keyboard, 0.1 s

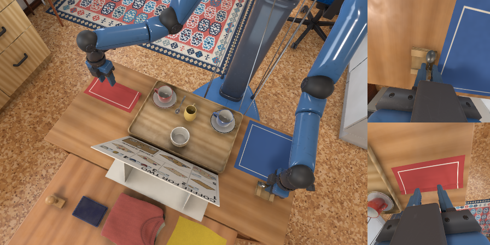R -278 831 575, 6 100 -2, -92 7 39, 43. L 413 895 137, 0 100 0, 40 0 92, 16. Base. Camera 926, 6 91 42, 100 -7 0

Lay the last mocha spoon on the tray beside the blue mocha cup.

L> f1
